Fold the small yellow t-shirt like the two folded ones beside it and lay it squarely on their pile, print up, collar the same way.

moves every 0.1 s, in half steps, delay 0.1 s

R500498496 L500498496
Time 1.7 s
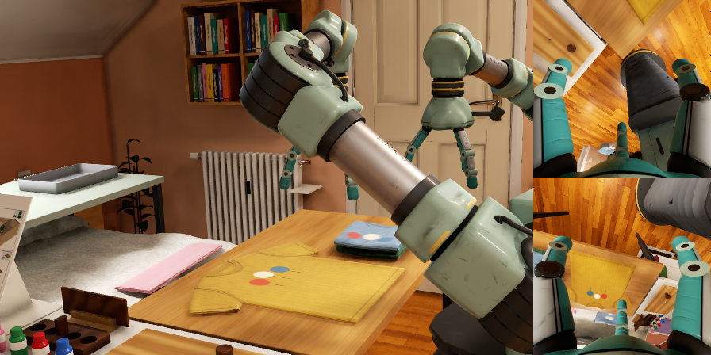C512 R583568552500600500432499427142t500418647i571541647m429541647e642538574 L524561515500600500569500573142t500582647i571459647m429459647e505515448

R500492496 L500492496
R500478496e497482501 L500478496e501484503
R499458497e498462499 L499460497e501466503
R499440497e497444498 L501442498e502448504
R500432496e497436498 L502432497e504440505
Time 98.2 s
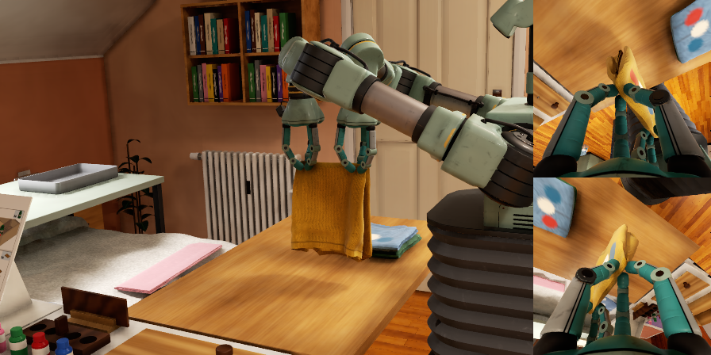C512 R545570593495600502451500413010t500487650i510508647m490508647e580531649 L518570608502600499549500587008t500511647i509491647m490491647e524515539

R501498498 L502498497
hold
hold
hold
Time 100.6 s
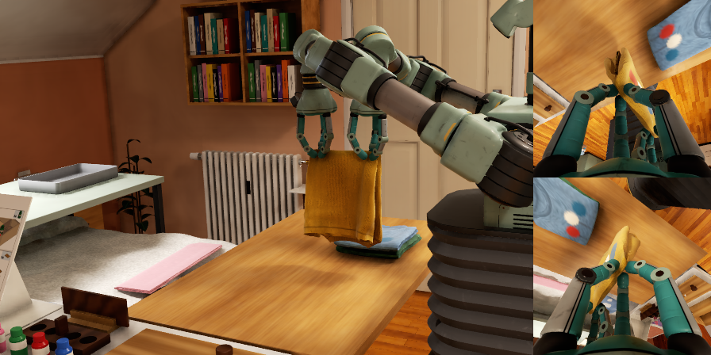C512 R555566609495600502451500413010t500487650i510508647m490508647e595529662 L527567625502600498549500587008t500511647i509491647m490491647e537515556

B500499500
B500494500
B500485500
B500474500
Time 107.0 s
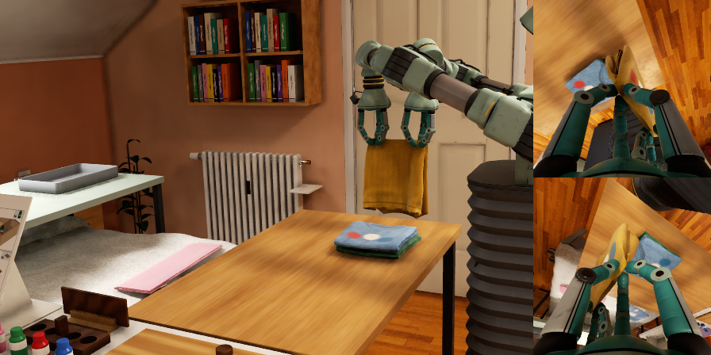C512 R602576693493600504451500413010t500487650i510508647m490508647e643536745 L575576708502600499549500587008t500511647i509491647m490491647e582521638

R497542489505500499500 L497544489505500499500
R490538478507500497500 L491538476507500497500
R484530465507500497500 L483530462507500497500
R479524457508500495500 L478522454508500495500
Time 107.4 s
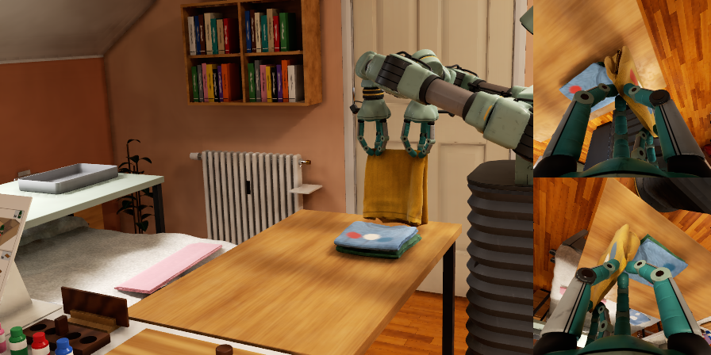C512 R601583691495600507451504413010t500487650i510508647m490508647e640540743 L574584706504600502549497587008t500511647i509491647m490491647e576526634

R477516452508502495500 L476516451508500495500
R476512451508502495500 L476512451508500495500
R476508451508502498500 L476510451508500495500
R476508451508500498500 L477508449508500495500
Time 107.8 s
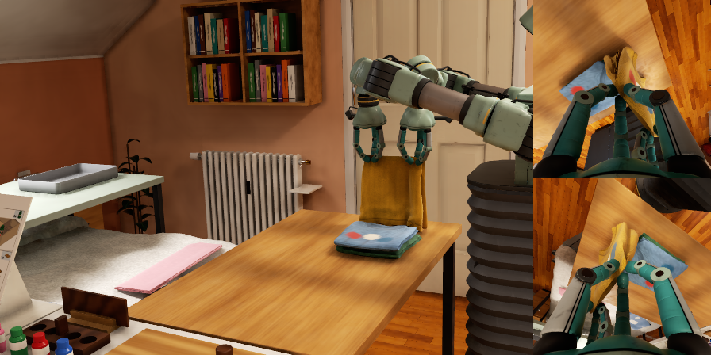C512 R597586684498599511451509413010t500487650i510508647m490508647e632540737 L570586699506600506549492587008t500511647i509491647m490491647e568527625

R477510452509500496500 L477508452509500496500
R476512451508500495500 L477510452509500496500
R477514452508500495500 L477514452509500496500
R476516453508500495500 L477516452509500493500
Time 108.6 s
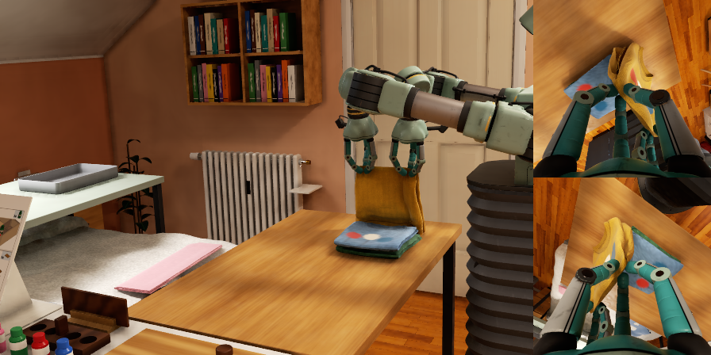C512 R590591670502598520451518415010t500487650i510508647m490508647e618540722 L562592686511598515548482586008t500511647i509491647m490491647e556532607

R481528461 L481526461505500496500
R481528461505500499500 L481528461505500496500
R483530462505500499500 L483530462505500499500
R484530465505500499500 L484530465505500499500
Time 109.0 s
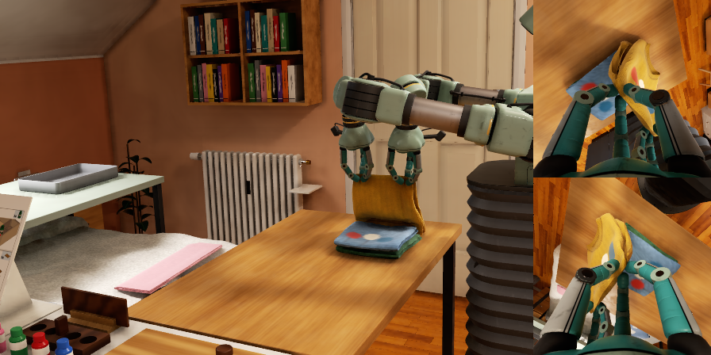C512 R587596665503597522452521415010t500487650i510508647m490508647e614541717 L559595681513598517548479585008t500510647i509491647m490491647e553535601

R485528470504500498500 L488528470
R489524475 L489524475504500498500
R493518484 L492518482
R497510489503500499500
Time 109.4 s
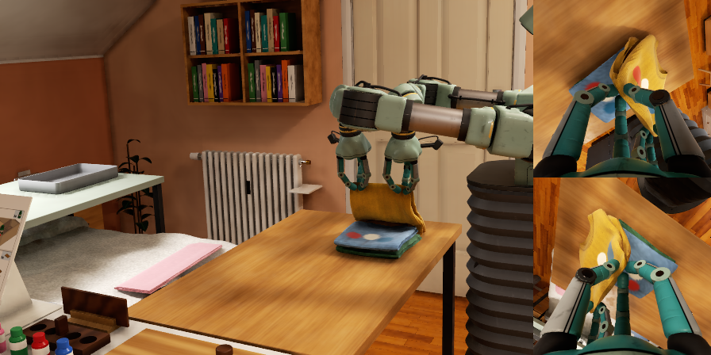C512 R584600661505597524452524416010t500487650i510508647m490508647e610544711 L557600676514597519547477585008t500510647i509491647m490491647e551539595

L499506495
hold
R503498499
hold
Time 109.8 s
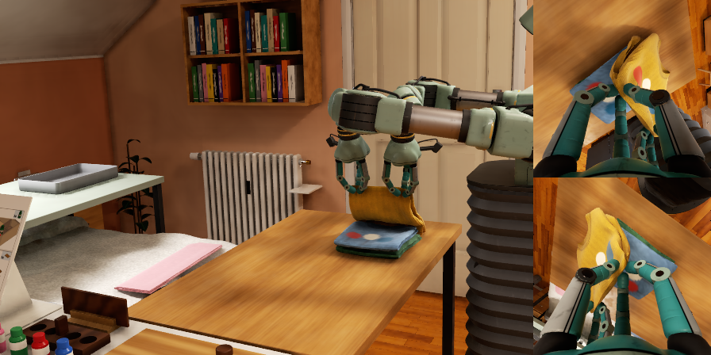C512 R584601660505597525452525416010t500487650i510508647m490508647e609544709 L556602675514597520547476585008t500510647i509491647m490491647e550540593

hold
hold
L504496500
R503498502
L505496503
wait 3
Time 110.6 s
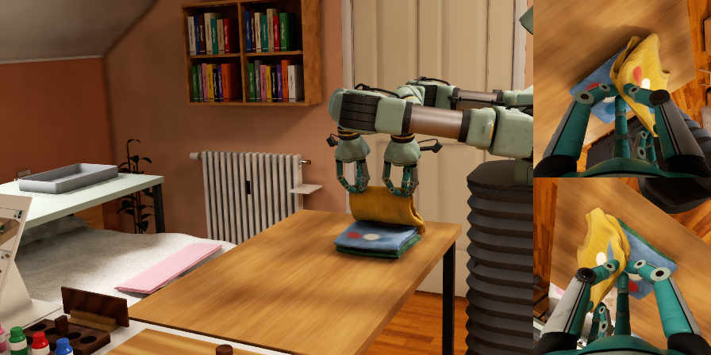C512 R584601660505597525452525416010t500487650i510508647m490508647e609545709 L556601675514597520547476585008t500510647i509491647m490491647e550540593

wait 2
R502498497 L502498497
R502500497 L500498496
R500502493 L498502492
R495504488 L495504488503500499500
R492508482501500498500 L494508483
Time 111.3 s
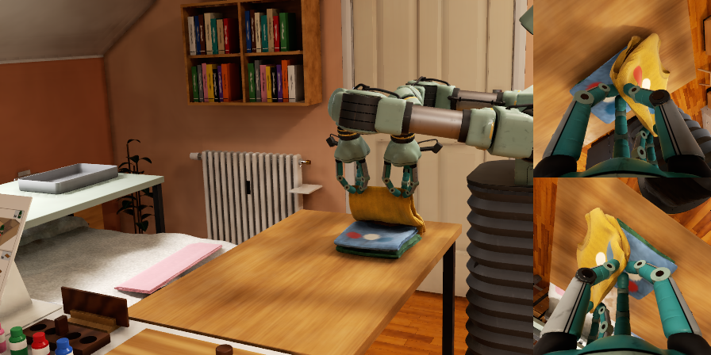C512 R584602660505597525452525416010t500487650i510508647m490508647e609545708 L556601675514597520547476585008t500510647i509491647m490491647e550540593

R490510478 L492510479
R488514474503500499500 L488514474503500499500
R487516471503500499500 L485518470
R486520469 L486520469504500498500
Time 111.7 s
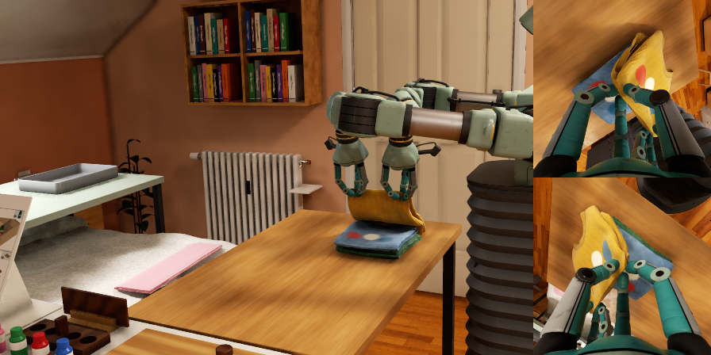C512 R582603657506596526452526416010t500487650i510508647m490508647e607546705 L554603672514597521547475584008t500510647i509491647m490491647e549542589

R486522469503500499500 L484520467
R486522469503500499500 L486520469504500498500
R485522470503500499500 L485520470
R485522470503500499500 L486522469503500499500
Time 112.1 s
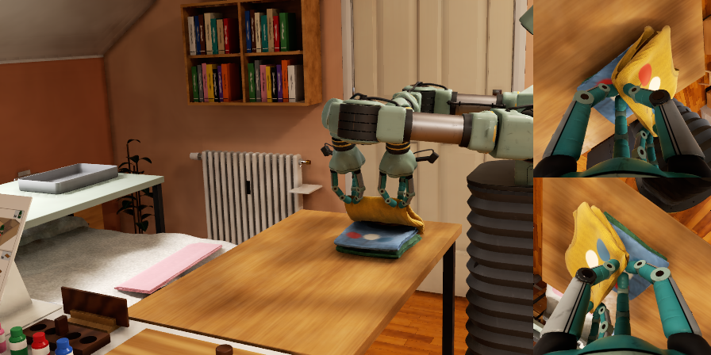C512 R579607652507596528452527417010t500487650i510508647m490508647e605548699 L552607667516596523547473584008t500510647i509491647m490491647e548545584

R487524471503500499500 L485524470503500499500
R487524471503500499500 L487526471503500499500
R487526471503500499500 L487526471504500498500
R487526471503500499500 L487526471
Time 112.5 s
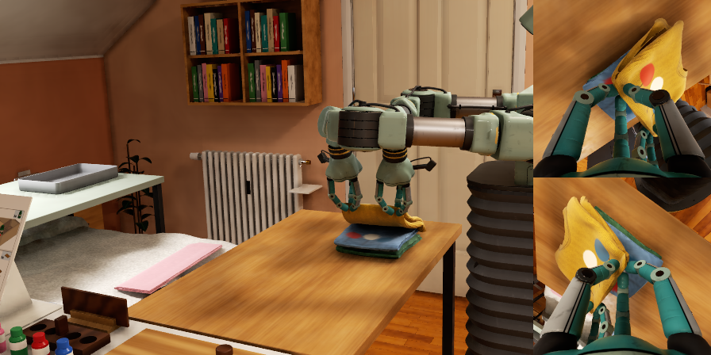C512 R577611647507595529452529417010t500487650i510508647m490508647e603550693 L549611663516596524547471583008t500510647i509491647m490491647e547547579

R487526471503500499500 L487526471
R489526472 L489526472
R488526474 L488526474
R488524477 L489526475
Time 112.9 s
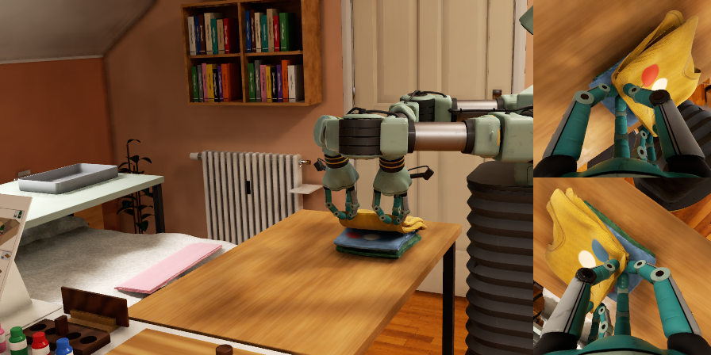C512 R574615643508595531452531418010t500487650i510508647m490508647e601553687 L547615658517595525546469583008t500510647i509491647m490491647e547551574

R492522479 L490524478
R492518482 L492518482
R495516485 L495514485
R497512489 L497510489
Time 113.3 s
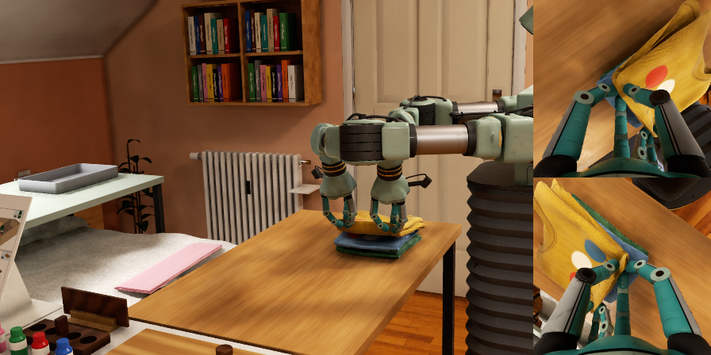C512 R572619639508595531453531418010t500487650i510508647m490508647e600555682 L544619655517595525547469583008t500510647i509491647m490491647e547553571

L500506493
R502502497
hold
hold
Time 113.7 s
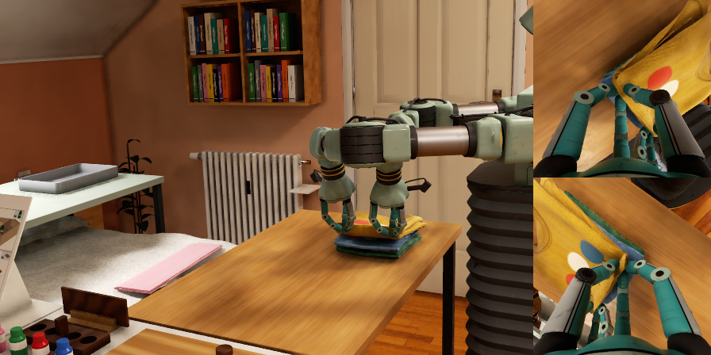C512 R571621638508595531453531418010t500487650i510508647m490508647e600557681 L544621653517595525546469583008t500510647i509491647m490491647e547554570

hold
R501498498 L501498498
R498498496 L499498497
R495500492 L495500492
R492502490 L493502489
R491504488 L489504487
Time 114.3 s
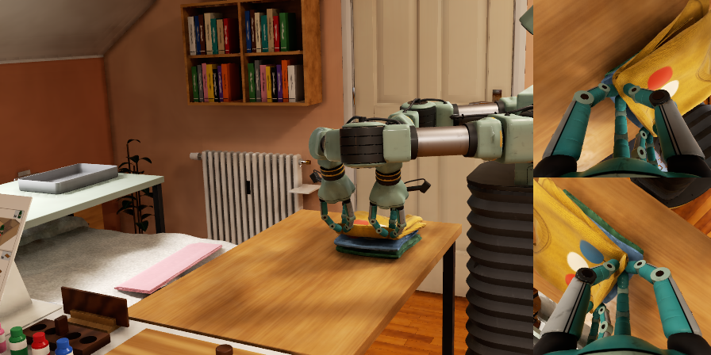C512 R571621637508595531453531418010t500487650i510508647m490508647e600557680 L543621653517595525547469583008t500510647i509491647m490491647e547554569

R490506485 L490506485
R492508486 L492508486
R494510490 L495512488
R497510493 L498510492
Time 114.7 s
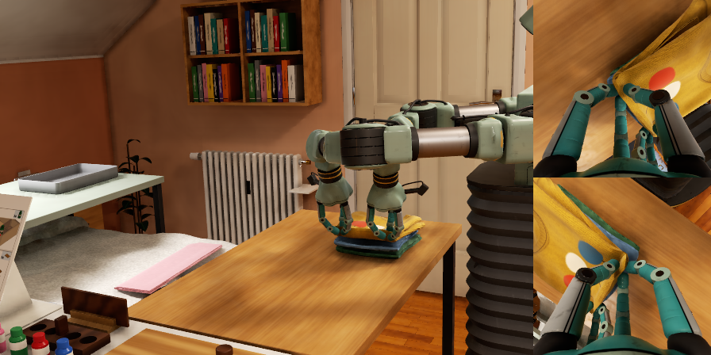C512 R569623635508595531453531418010t500487650i510508647m490508647e600558677 L541622650517595525546469583009t500510647i509491647m490491647e547555568

R500508496 L498508496
hold
R503502499
hold
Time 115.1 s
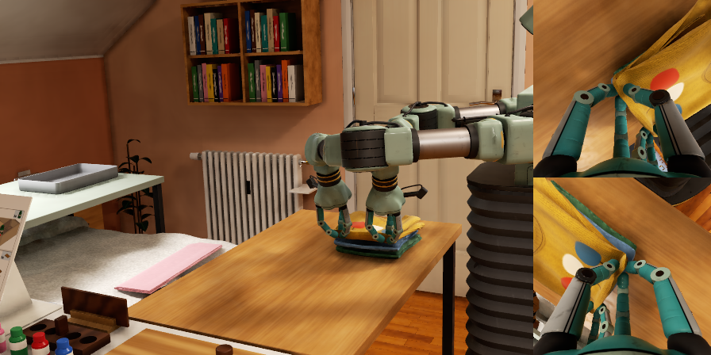C512 R568624634508595531453531418010t500487650i510508647m489508647e599559675 L541624649517595525546469583009t500510647i509491647m490491647e547556567

L504498500
hold
hold
R503498499t500501496i501499500m499498500 L503498499t500505499i503502499m498502499
R501498498t500491496i509503500m491503500 L501498498t500515499i512498499m489498499
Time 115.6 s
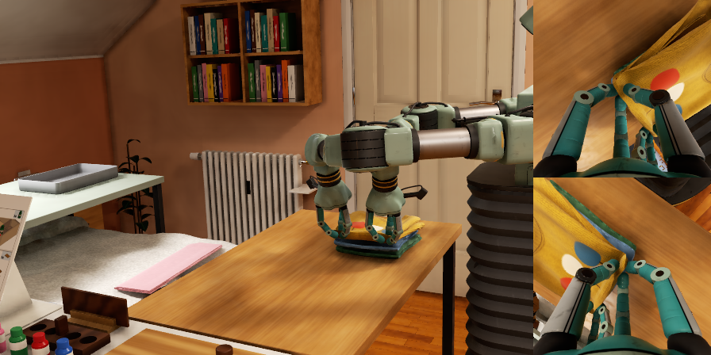C512 R568625634508595531453531418010t500487650i510508647m489508647e599559675 L541624649517595525546469583009t500510647i509491647m490491647e547556567

R500496496t500483494i519508499m482508499 L500496496t500523498i521493498m480493499
R499494495t500479495i520509499m480510499 L499494495t500523498m481492499
R500490496t500488499i511506500m489506500 L500490493t500511499i509495500m491494500
R500486496497500501500t500497502i503502500m497502500 L500486496499500502500t500500501i501498501m499498501
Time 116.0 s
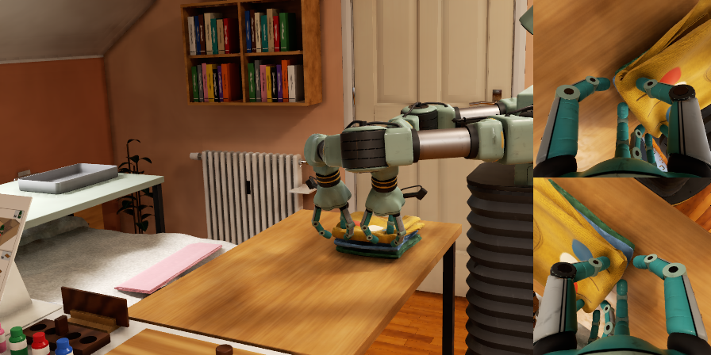C512 R568624633508595531453531418045t500469644i526514646m474515646e599559675 L540624649517595525546469583048t500534645i527486645m473486646e547556566

R502482497496500502500 L500482496496500502500
R501480498493500503500i498500500m502499500 L501480498495500504500
R503478499493500503500 L503478499493500503500t500498500
R502478501493500503500t500501500 L503478499493500503500t500499500
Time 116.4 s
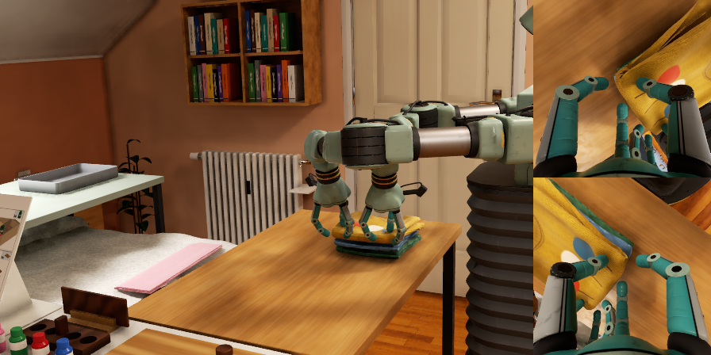C512 R568622632507596528452528417046t500469646i527515646m473515646e599558676 L540622648516596524547472584045t500531646i526485647m474485647e547553566

hold
hold
hold
hold
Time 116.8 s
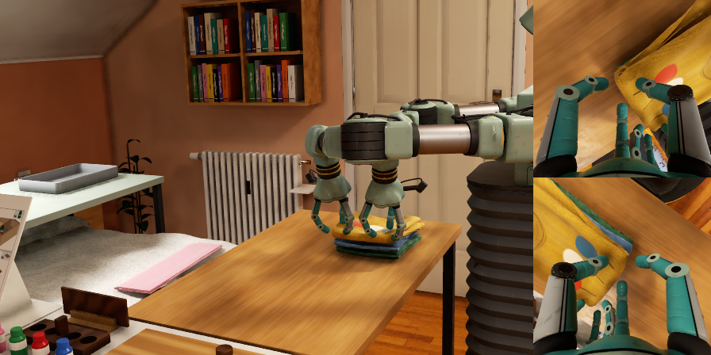C512 R567620632506596527452526416045t500470646i526515646m474515646e600557677 L540620648515596522547474584045t500530646i526485647m474485647e547552567

R503492502499500502500 L503492499499500502500
R505486503 L503486499
R509476505496500502500 L501474498496500502500
R512464507495500501500e503490523 L499464495493500503500
R516452512492500502500e506486536 L498452492492500505500
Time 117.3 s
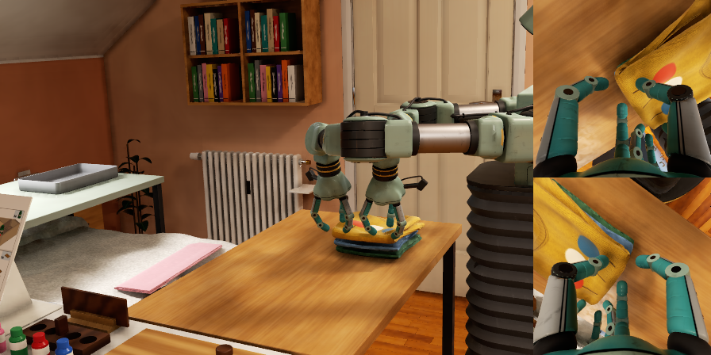C512 R568618633505596526452525416045t500470646i526516646m474515646e600556678 L540618647515597521547475584045t500530646i526485647m474485647e547551567

R521442519491500504500 L495442488490500506500
R526436527488498505500 L494436483490496506500
R532432536488496505500 L493434477490492506500
R539434544489494503500 L493436473491486507500
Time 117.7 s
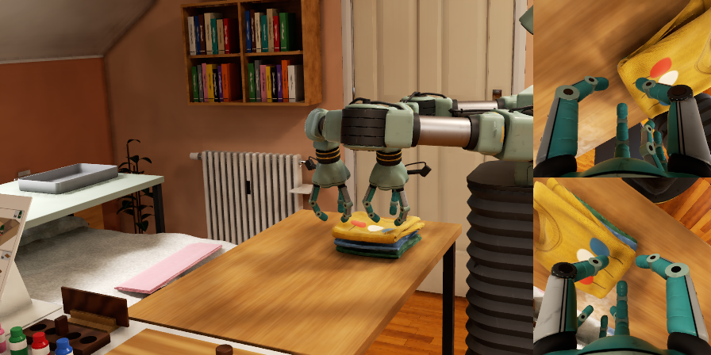C512 R570610635503598521452520415045t500470646i526516646m474515646e600553684 L538610645512598516547480586045t500530646i526485647m474485647e547545568

R544436552490492501500 L496440467490484508500
R550440557488492500500 L498444464490482508500
R551442563488490500500 L501446463490482508500
R554444567488490500500 L501446463491482507500
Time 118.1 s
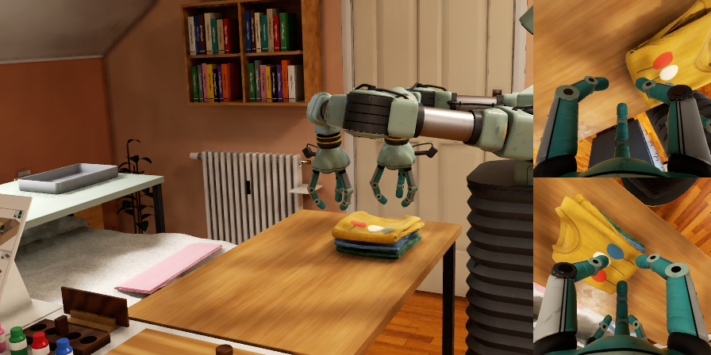C512 R577600643501599515455514412045t500470646i526516646m474515646e604548696 L537601640507599512540486590045t500530646i526485647m474485647e549538565

R549446562490492501500 L503450467491482507500
R538460546493494500500 L504462474
hold
hold
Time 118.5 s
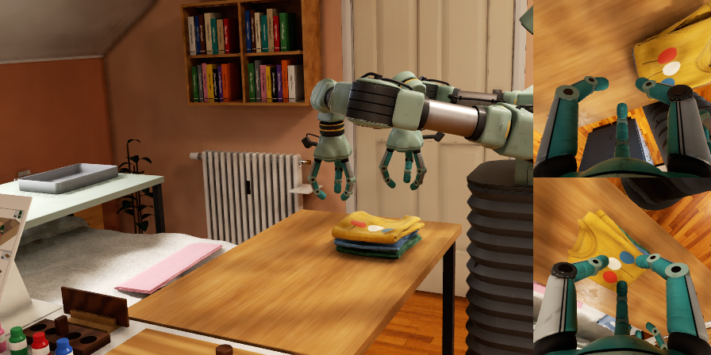C512 R584593651500600509459509409045t500470646i526516646m474515646e609545709 L537594635503600509533491594045t500530646i526485647m474485647e550533561

hold
hold
L503496502
hold
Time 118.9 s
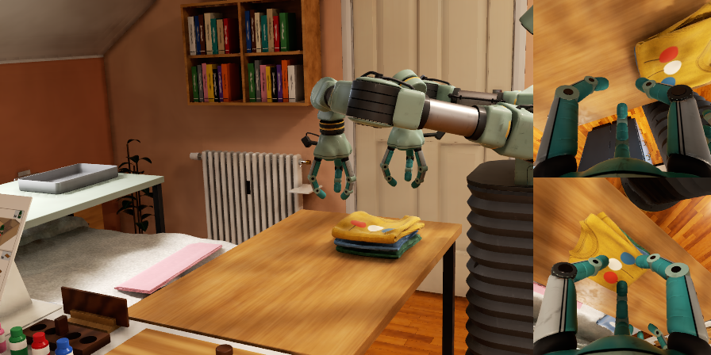C512 R584593652501600509459509409045t500470646i526516646m474515646e610545710 L537594634502600508532491594045t500530646i526485647m474485647e551532561

R503496502
R503496502 L503496502
R502496504 L503496502
hold
hold
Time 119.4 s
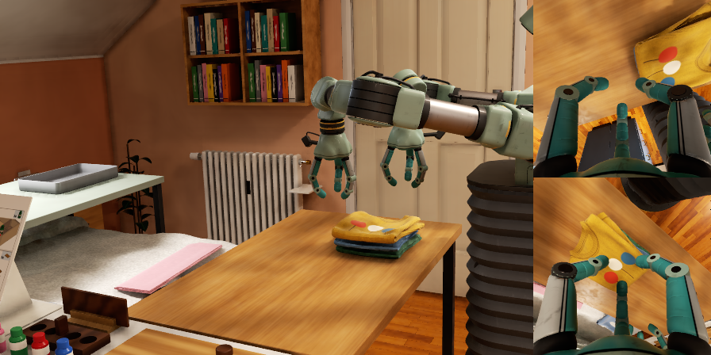C512 R584592652501600509459509409045t500470646i526516646m474515646e610545711 L537594635502600508532491594045t500530646i526485647m474485647e551532561

hold
hold
R518482517497498501500t500491500i508504500m492505500 L505482491497494501500t500509500i507496500m492496500
R531466537496496500500t500482500i515508500m485509500 L509466480496486500500t500517500i515492500m485491500
R545452554493494500500t500475500i522512500m478513500 L512450472493480500500t500524500i521488500m479488500
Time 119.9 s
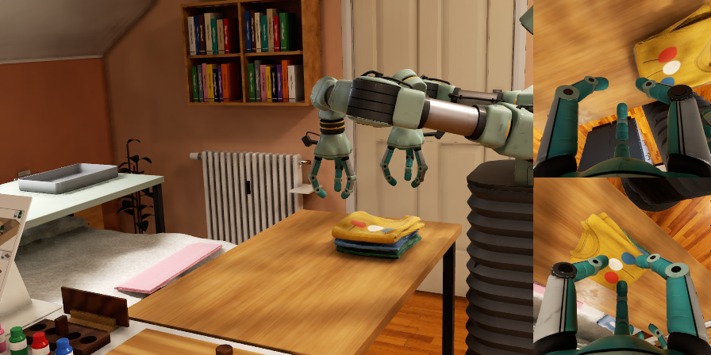C512 R584592653501600509459508409047t500468646i527516646m473516646e610544711 L537593635502600508532491594047t500532646i527484647m473484647e551532561

R551446563493494500500t500473500i524514500m476514500 L517444468493478500500t500526500i524486500m476486500
R550446565493494500500t500474500i525515500m475514500 L519444467492478502500t500525500i525485499m475486499
R550448565493494500500t500473500i525514500m475514500 L520444466493480503500t500528500i525485500m476486500
R546452560494492499500i518510499 L522448467493480503500t500518500i517490499m483490499
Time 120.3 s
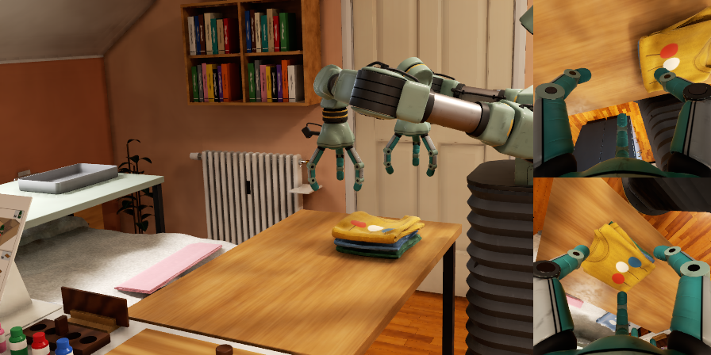C512 R592584663500600505463504407117t500433647i557533647m442533647e619540724 L539585629501600504520495598116t500566647i557467647m443467647e553525557

R543456553494494499500t500491500 L521452468495482501500t500509500i510494499m490494499
R538464546494494499500t500497500 L520458475496486500500t500505499
R531470537 L517466480496488500500
R522478529 L514474488496492500500t500502500
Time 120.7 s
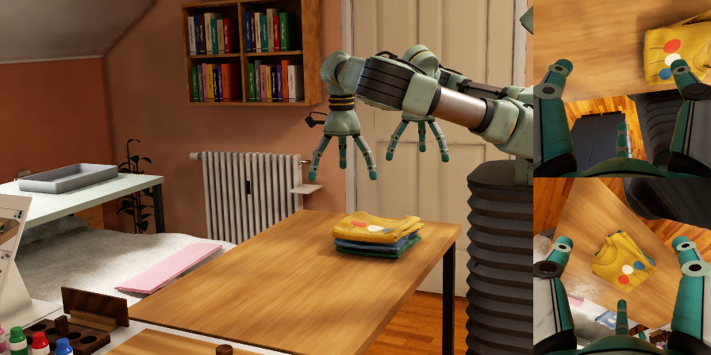C512 R598578671500600501466501406142t500418647i571541646m429541647e627538732 L542578624500600502511498599142t500582647i571459646m429459647e555522554

R517484519498498499500 L511482490497494501500
R510490511
Lt500499500
hold
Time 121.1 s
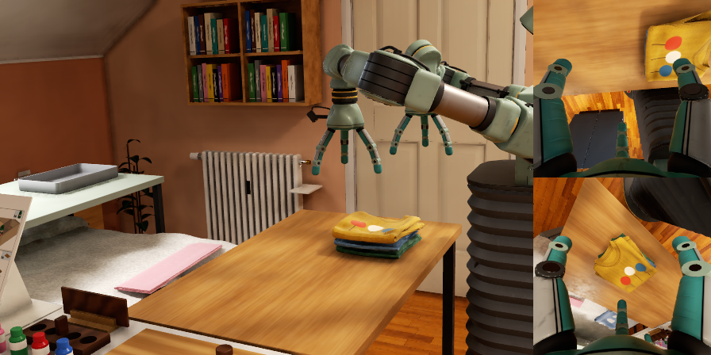C512 R600575674500600500467500406142t500418647i571541646m429541647e629537734 L543576623500600501508499600142t500583647i571459646m429459646e556520553

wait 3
R503500499
L503498499
hold
hold
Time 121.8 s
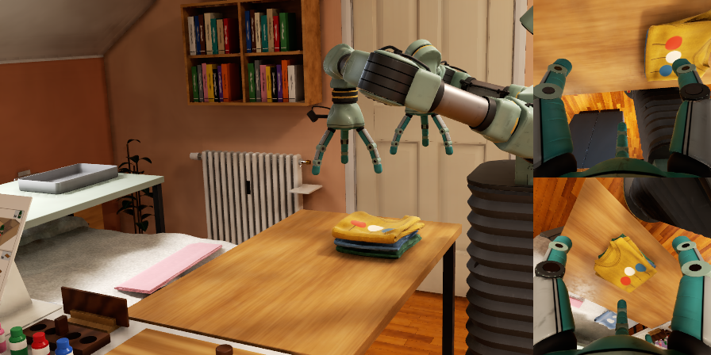C512 R600576674500600500467500406142t500418647i571541646m429541647e629537734 L543576623500600501508499600142t500582647i571459646m429459646e556520553

hold
Rt500500499i506504497m493504496
Rt500506502i514508492m487508492
Rt500522506i514508491m486508491
Rt500522506i514508490m486508490
Rt500522505i512507490m488507490
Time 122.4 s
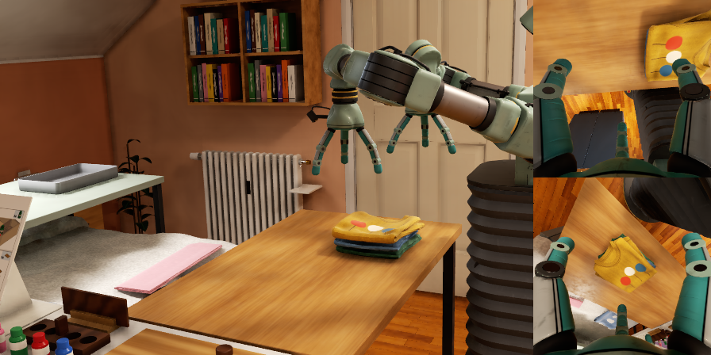C512 R600576674500600500467500406142t500425649i582547641m419547641e629537734 L543576623500600501508500600142t500582647i571459646m429459646e556520553

Rt500523503i512507490m489507490
Rt500523501m492505492
Rt500523500
Rt500523499
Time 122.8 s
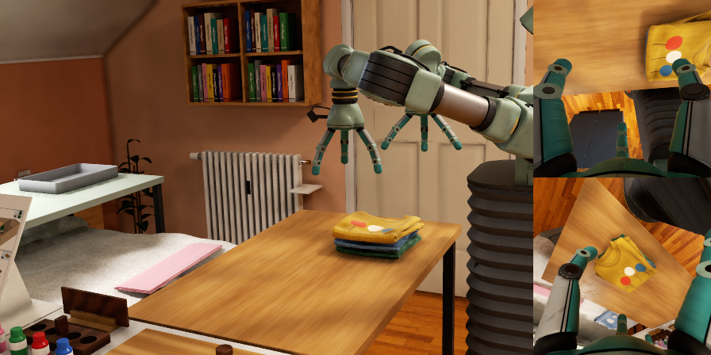C512 R600576674500600500467500406142t500455654i596555629m406554630e629537734 L543576623500600501508500600142t500582647i571459646m429459646e556520553

Rt500522497i501501498
Rt500521496i502501498
Ri501501499
Rt500508497i499500500
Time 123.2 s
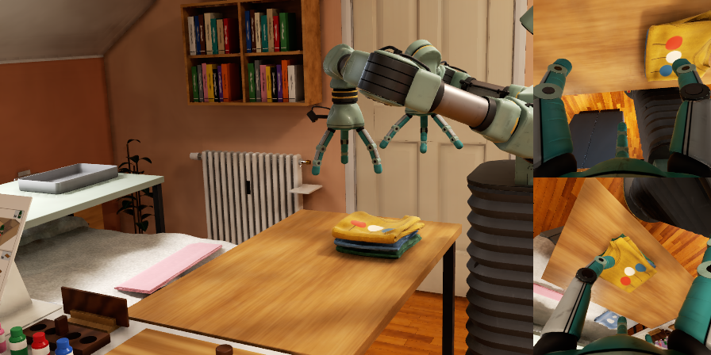C512 R600576674500600500467500406142t500482652i597556627m404555628e629537734 L543576623500600501508499600142t500582647i571459646m429459646e556520553

Rt500504498i499500500
Rt500504498i499499501 Lt500508496i506497497m501501499
Rt500505497 Lt500521488i514492492m510506503
Rt500506497 Lt500520488i514492492m515509505
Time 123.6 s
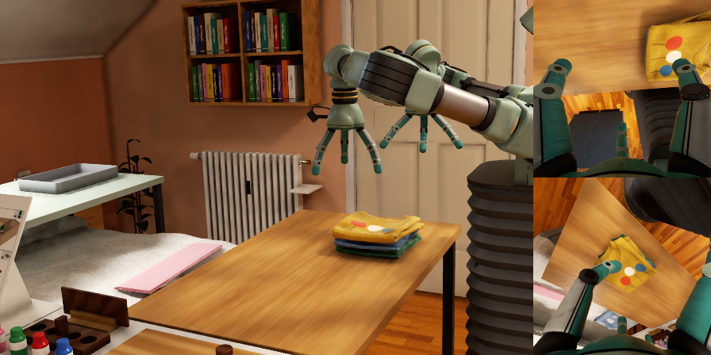C512 R600576674500600500467500406138t500492648i597556627m404555628e629537734 L543576623500600501508499600142t500586645i573457645m430460646e556520553

Rt500505497 Lt500519486i514492490m515509504
Rt500505497 Lt500512490i512493490m515509503
Rt500503497 Lt500507494i511494491m516509502
Rt500503497 Li508495492m515509501
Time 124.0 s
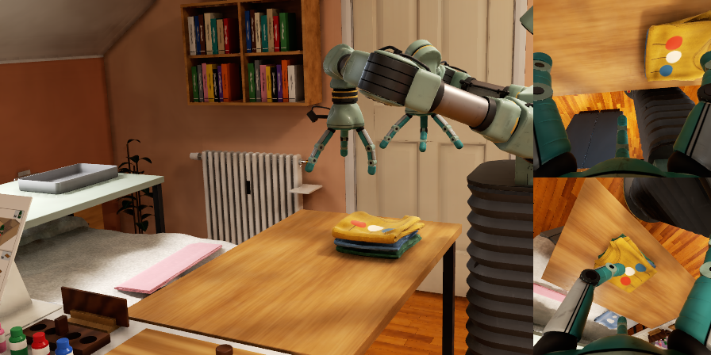C512 R600576674500600500467500406134t500497645i597556628m404555628e629537734 L543576623500600501508499600142t500607630i588449636m446469651e556520553

Rt500503497 Lm515508500
Rt500503497 Li503499497m515508499
Rt500503497 Li505497495m515508498
Rt500503497 Li505497495m515508497
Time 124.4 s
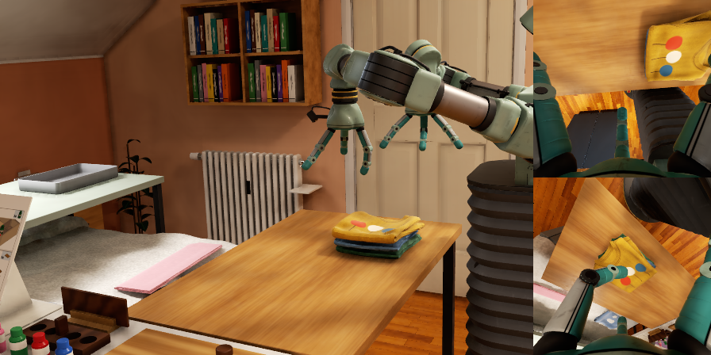C512 R600576674500600500467500406134t500502641i597556628m404555628e629537734 L543576623500600501508500600142t500610628i595445630m465480651e556520553

Li503498496m515508496
Li500500499m514508496
Li501499499m513508495
Li504498496m512507495
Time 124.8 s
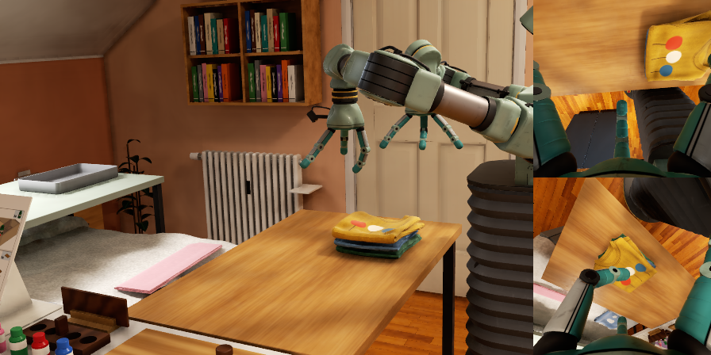C512 R600576674500600500467500406135t500504638i597556628m404555628e629537734 L543576623500600501508500600142t500610628i597444627m481488648e556520553

Lm511507495
R502498501 Li502499497m510506495
R498500503499498502500 Li499501501m510506495
R490502508499496502500 Li497502503m508505496
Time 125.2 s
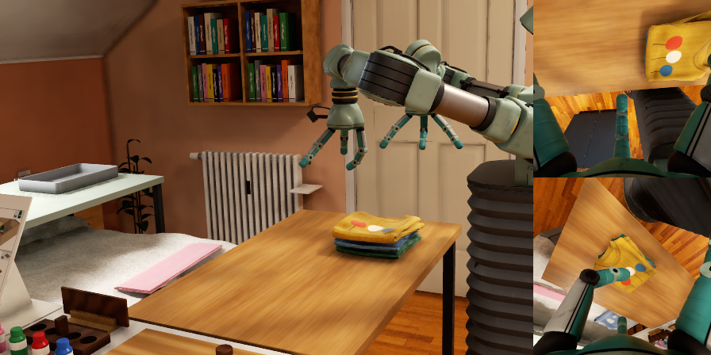C512 R600576674500600500467500406135t500504638i597556628m404555628e629537734 L543576623500600501508500600139t500610628i600442624m494496642e556520553

R484502511497494501500 Li498501502
R475504515497492501500e501514505
R467506520497490501500e503512507
R458510524495486501500
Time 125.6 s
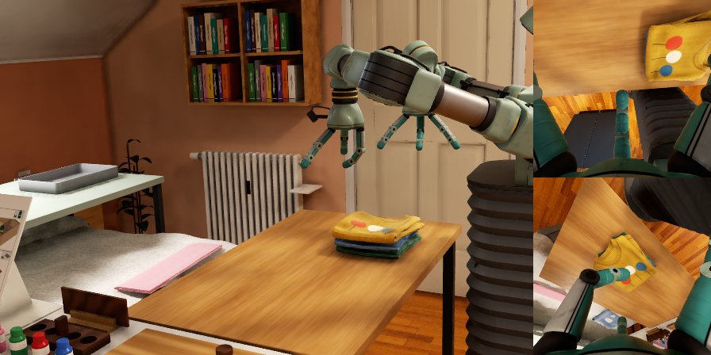C512 R598576675500600499469499405135t500504638i597556628m404555628e629537734 L543576623500600501508499600133t500610628i597444627m501501638e556520553

R452514530495484501500
R444518532495482501500
R439524536495480501500
R434528537492478502500
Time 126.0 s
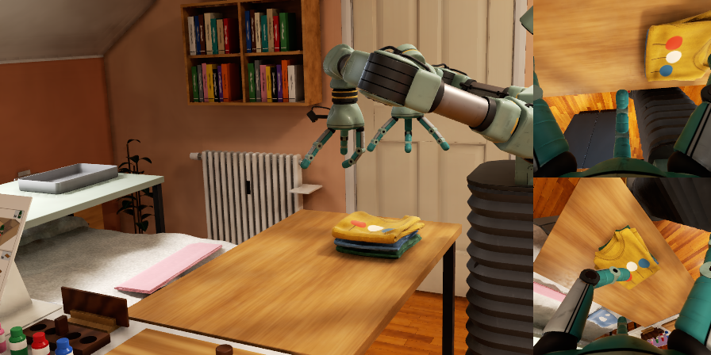C512 R590578679500600496477496403135t500504638i597556628m404555628e630539735 L543576623500600501508500600133t500610628i597444628m502501638e556520553

R430532540492476502500 L503498499
R430536540492476502500
R431540538492474502500
R433542535492474502500
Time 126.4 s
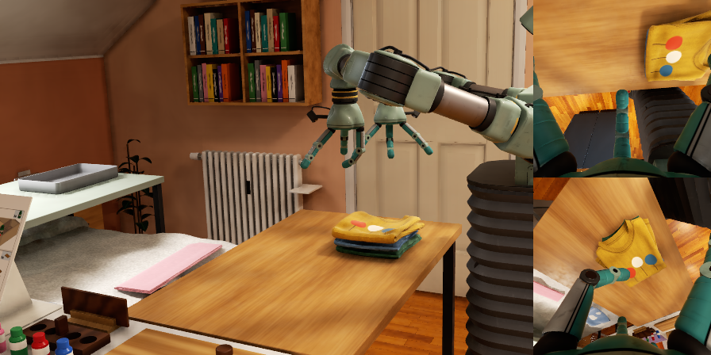C512 R579583685500600492489492401135t500504638i597556628m404555628e629542735 L543576623500600501508500600133t500610628i597444628m502501638e556520553

R436544534489474503500
R437548532490476501500
R438550531490476501500
R437556528490478501500
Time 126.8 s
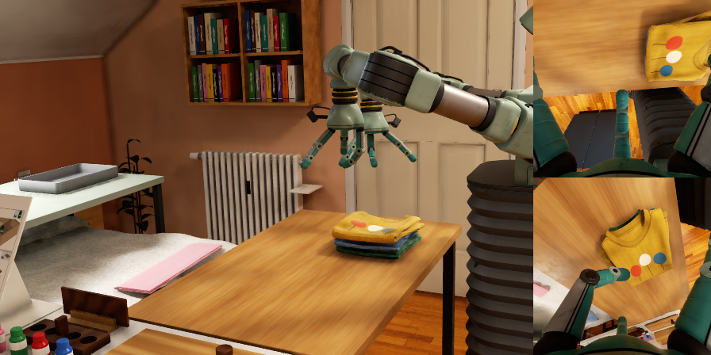C512 R567591691502599486504486401135t500504638i597556628m404555628e626546733 L543576623500600501508500600133t500610628i597444628m502501638e556520553

R436560525490478501500
R436566522490478501500
R439570520491478499500
R444574516491478499500
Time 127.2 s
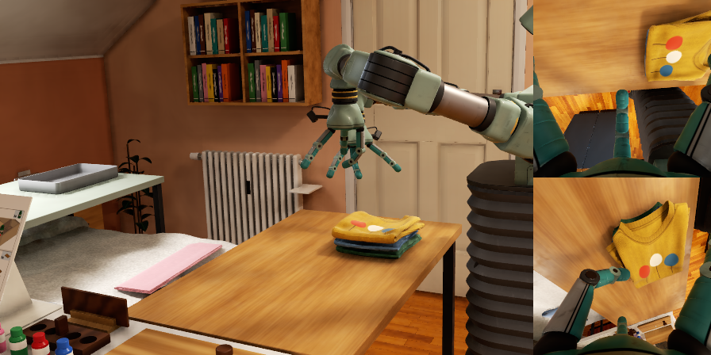C512 R558600694504598481515481403135t500504638i597556628m404555628e622550729 L543576623500600500508500600133t500610628i597444628m502501638e556520553

R453576512491478499500
R464576509491480499500
R476574505491482499500
R485570502493486500500
